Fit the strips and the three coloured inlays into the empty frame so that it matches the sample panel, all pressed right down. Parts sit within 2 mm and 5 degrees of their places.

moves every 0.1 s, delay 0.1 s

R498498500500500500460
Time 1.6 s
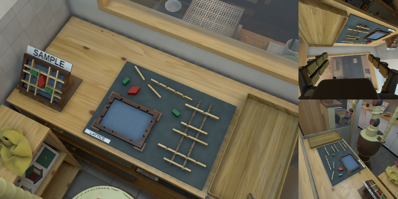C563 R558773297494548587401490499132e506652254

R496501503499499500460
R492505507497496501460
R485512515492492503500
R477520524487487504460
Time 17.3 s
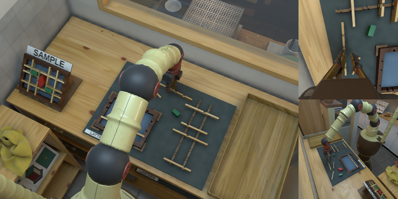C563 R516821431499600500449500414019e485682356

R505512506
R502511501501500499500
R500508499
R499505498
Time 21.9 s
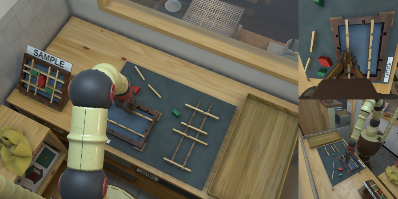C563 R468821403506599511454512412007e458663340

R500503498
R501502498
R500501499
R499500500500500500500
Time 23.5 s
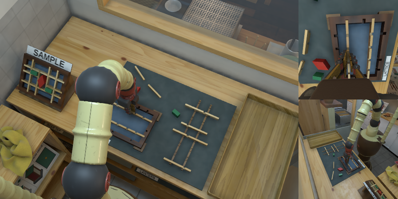C563 R468824404500600501454501411007e460667346

hold
hold
hold
R500494498
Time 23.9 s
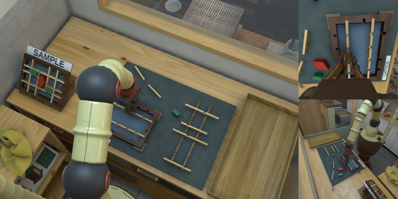C563 R468824404499600501454501411007e460667346

R500490498
R500487498
R500489498
R500493497500500499500
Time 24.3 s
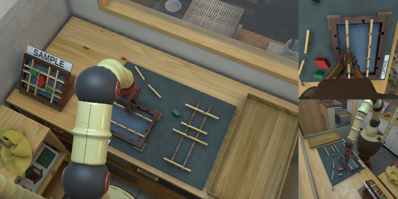C563 R468822404499600501454501411007e460665344

R499497496
R499499496
R499500495
R499499496500499500500
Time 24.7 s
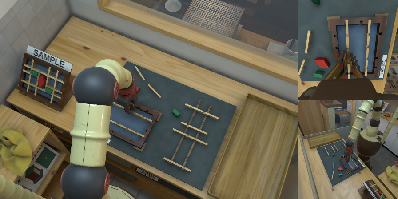C563 R468820403500600501454501411007e460664343

hold
R500498499500500500500
hold
hold
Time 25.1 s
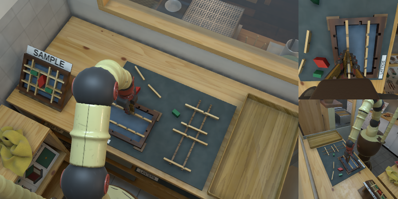C563 R468821402501600501455501411007e459664343

R501499498
R500501498
R500503499
R500504499
R500504499
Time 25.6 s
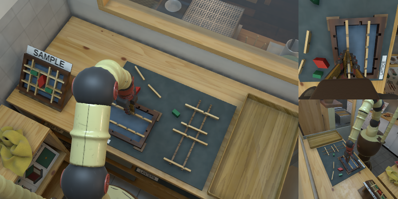C563 R468821402501600500455501411007e459664343

R500504499
R500503498
R500504498
R500506498
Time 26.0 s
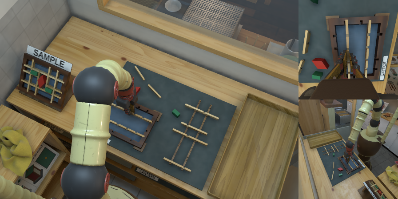C563 R468823402501600501455501411007e459665344

R500499499500500500500
hold
hold
hold
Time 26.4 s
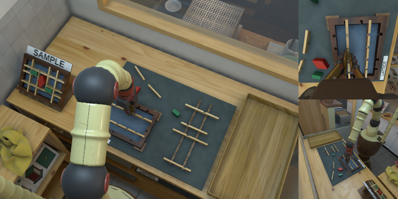C563 R468823402501600501455501411007e459665344

hold
hold
R500496498500500501500
R501494498
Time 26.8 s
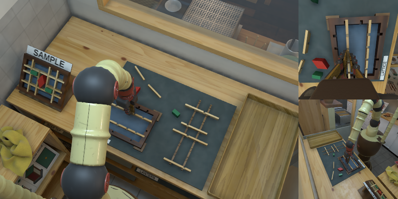C563 R468823402501600501455501411007e459665344

R501493501497500503500
R501495502494500505500
R501497504493500505500
R501499503494500504500
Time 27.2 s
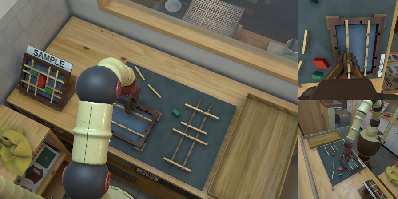C563 R468821403497600496455496411007e461666345

R501499501496501503500
hold
hold
hold
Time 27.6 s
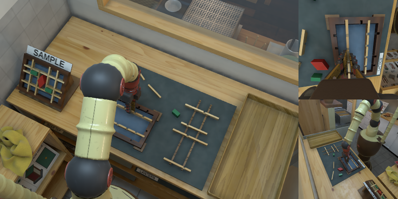C563 R468821404493599490454488412007e463668348

hold
R500498499
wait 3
R500499499
R500501499501499499500
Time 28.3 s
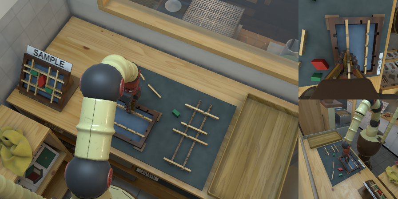C563 R468821404493599490454488412007e463668348

R500503499
R500502499
R501501499
R502501498
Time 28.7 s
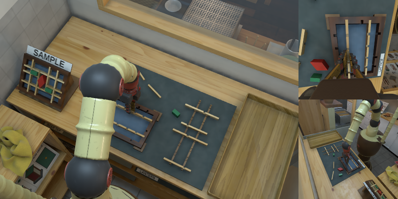C563 R468822404494599490455489412007e462669348

R503500498501500500500
R502499499503501499500
R500499499505500497500
R498500498506500496500
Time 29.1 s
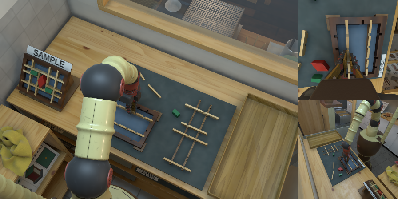C563 R469823404495600493454492411007e463668348

R498501498506500496500
R499502498505500497500
R499504498
R500504499
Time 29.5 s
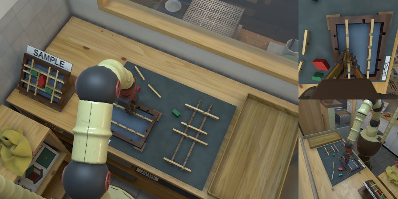C563 R468825403500600501454501411007e460667346

R500504499
R500503499
R500502498
R500500498501500500500
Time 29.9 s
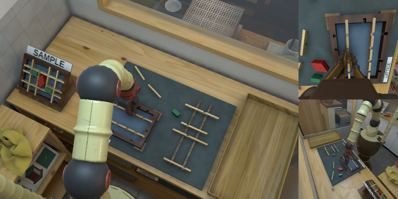C563 R468827404500600501454501411007e460668347

hold
hold
R500499498500500500514
R500499498500500500510
hold
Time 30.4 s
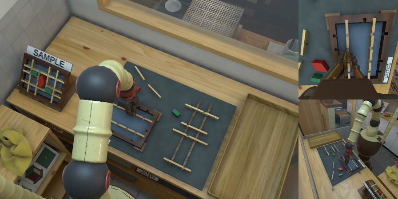C563 R468827404500600501454501411007e460668347

hold
R500498499
hold
hold
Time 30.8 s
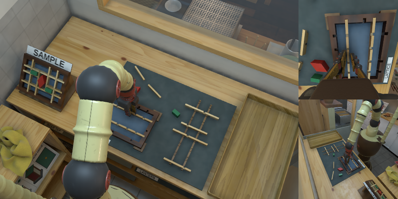C563 R468827403500600501454501411017e460668347

hold
R500490498
R502480497
R509470493501500500505
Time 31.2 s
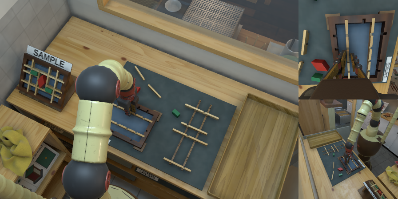C563 R468824403500600501454501411017e460667346

R520467486
R536472476
R550482468
R557492463499500500500
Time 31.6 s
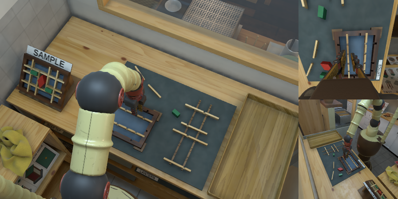C563 R479813397500600503454502411021e464659336

R558497462499500500497
R557499462
R557499463499500499500
R556502463
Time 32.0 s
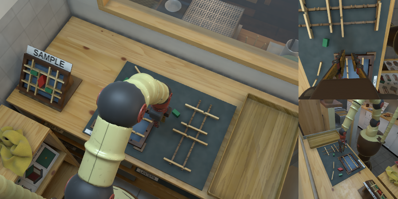C563 R504812382499600502454502411022e476656328

R553505465
R544509471
R534513478499499499500
R520514486
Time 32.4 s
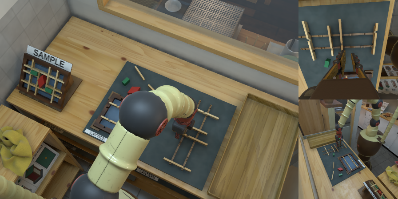C563 R525815370499600502454501411019e488657323

R509513493499500499500
R502508497
R500504498
hold
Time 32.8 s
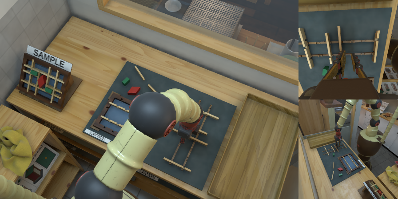C563 R529820367499600501455500411019e494661324

hold
hold
hold
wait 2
R506498502
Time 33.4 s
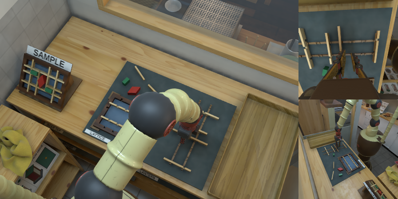C563 R529820367500600501455501411019e494661324

R513498506
R519501509
R520505508
R513509504500500499500
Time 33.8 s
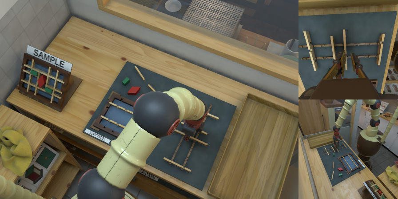C563 R535821370500600501455500411019e496663325

R505510501500500499500
R500509500
R499507499
R499504499
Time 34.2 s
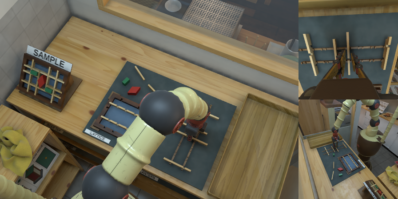C563 R537825372500600500455500411019e499667328

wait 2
R500498499500500500481
hold
R500499499
hold
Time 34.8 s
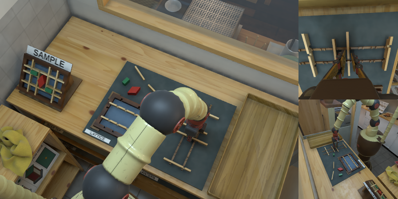C563 R537826372500600500455500411019e500668329

hold
hold
hold
hold
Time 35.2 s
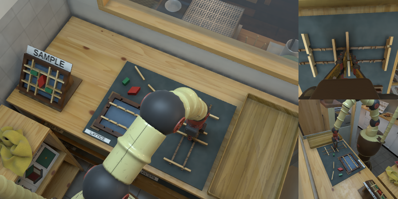C563 R537826371500600500455500411008e500668329

hold
hold
hold
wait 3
R500491499
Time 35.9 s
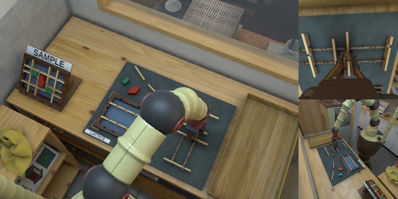C563 R537826371500600500455500411007e500668329

R499483499500499500500
R493474501501494500500
R484472503501487500500
R470475509501477499500
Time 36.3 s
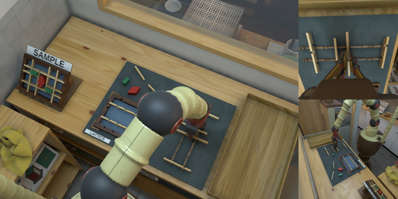C563 R536821372500600501458501409007e497664326

R456482513502468499500
R449490515503461499500
R448494515503457500500
R448498515503455501500
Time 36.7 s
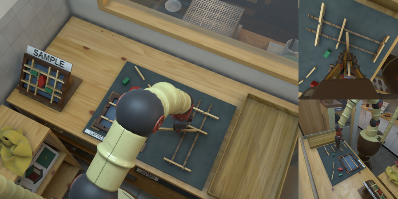C563 R519813376502600504500504400007e485657324

R449499515503455502500
R451501514504458503500
R453503513503462503500
R459505511503468503500
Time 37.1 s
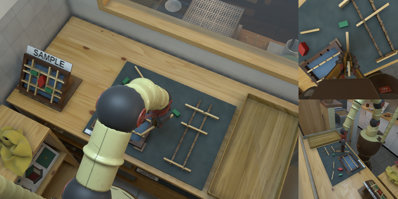C563 R498813383497600508560508420007e475655325

R465506510502474502500
R474510507502481502500
R482513505501487502500
R491512502501493502500
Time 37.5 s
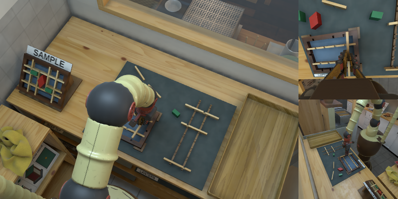C563 R483816386492599508584511447007e470658329

R497510499
R501504498
R501501498
hold
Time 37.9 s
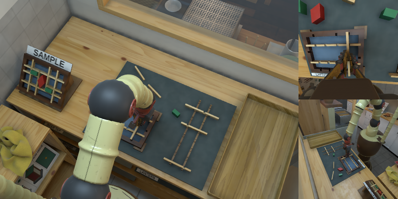C563 R480821387490599508588513455007e470661332

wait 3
R500498499
hold
hold
R500499499
R501501499
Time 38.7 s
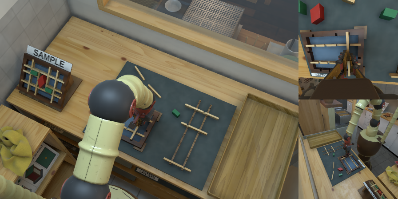C563 R480821387490599508588513455007e470661332

R501503498
R501503498
R500501498500500501500
R499500497
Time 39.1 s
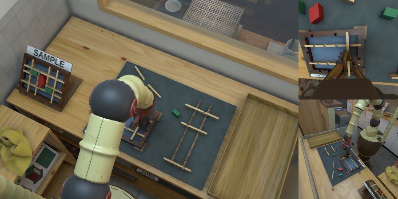C563 R480822387489599507588513455007e471662333

R499500496499500499500
R500500496497500497500
R500500499496500496500
R500500500496500495500
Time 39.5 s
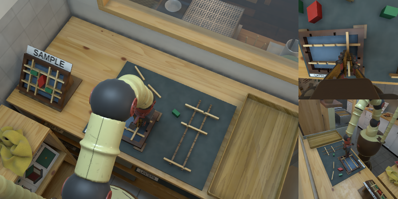C563 R480823387491599505588511454007e471662334

R500501501497500495500
R499502501498500495500
R499503500499500496500
hold
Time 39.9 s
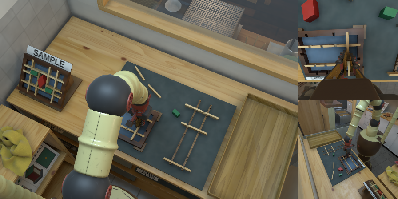C563 R480824387497600501589503454007e468663337

R499500498500500500500
R500499498
R500500498
R501501499
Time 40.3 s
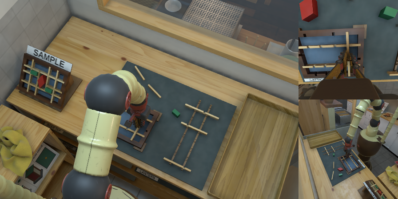C563 R480825387499600500589501454007e467663338

R500503499
R500503499
R500502499
hold
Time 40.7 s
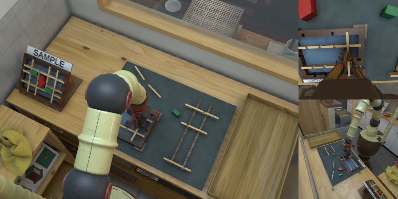C563 R480826387499600500589501454007e468664339

hold
R500499499500500500514
R500499499500500500510
hold
hold
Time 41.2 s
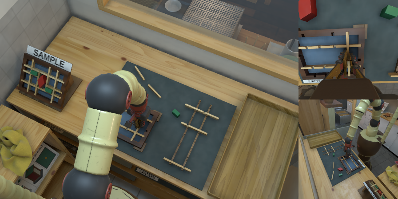C563 R480827387499600500589501454007e468665339

hold
hold
hold
R500490498
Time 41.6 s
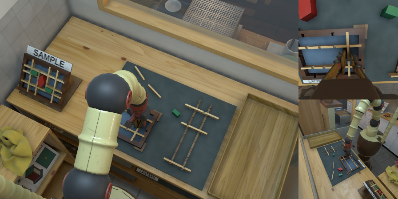C563 R480827387499600500589501454017e468665339

R501482499
R506473500500505500500
R514470500500511500505
R531474503500520500500
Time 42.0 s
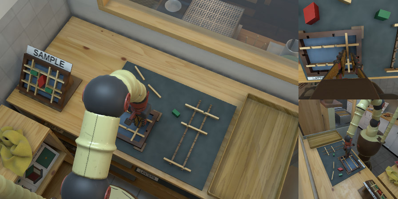C563 R481819388499600501586501450017e467661335

R547481506500529500500
R558488507500537500500
R561493507500542500505
R562497507499545499505
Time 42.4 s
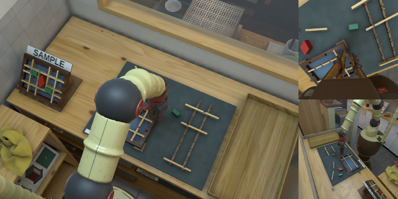C563 R501812391499600501556501417017e475658332

R561498507499545499505
R558499507500543499500
R555501506501539499497
R549503505500533499500
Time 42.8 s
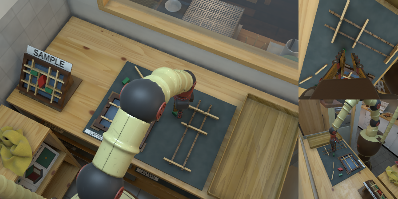C563 R524812395499600500503500400022e488664334

R543506505500527499500
R533509504500520498500
R524511502500514498500
R513511500501508499500
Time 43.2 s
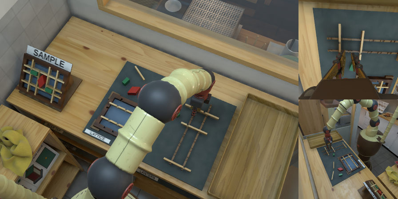C563 R543816398500600500460500408019e498671337

R505509500501505500500
R501505499
R500502499
R500500499
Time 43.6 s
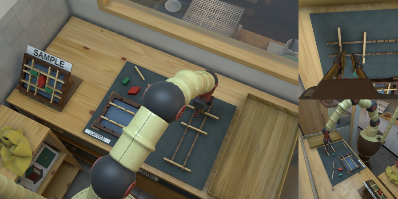C563 R546819398500600500454500411019e501675339

hold
hold
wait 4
R505498503
R510498508
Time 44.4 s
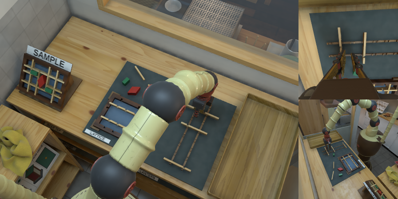C563 R546820398500600500454500411019e501675339

R514502511
R514506510
R510509506
R503510501
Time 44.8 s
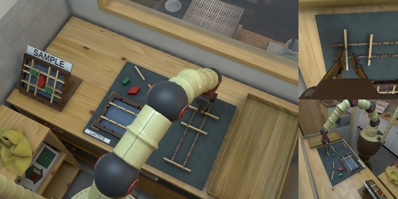C563 R551821403500600500454500411019e504679341

R499509498
R499506499
hold
R500500499
